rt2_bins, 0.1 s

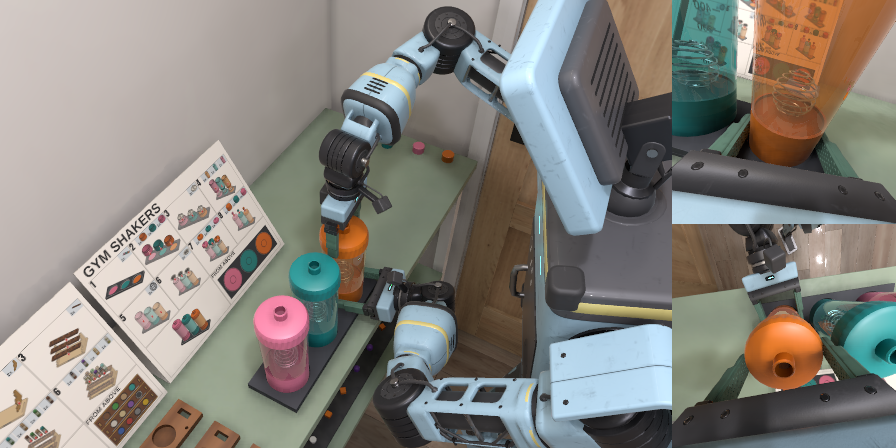R 430 -135 206, 0 0 -100, 22 98 0, 95. L 423 -133 32, 96 -17 -23, -18 -98 0, 83. Base. Camera 281 651 1106, 14 -66 -74, -98 -20 0

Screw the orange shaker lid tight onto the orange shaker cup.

0 128 128 128 128 128 86 58 128 128 128 128 128 131 87 128 128 128
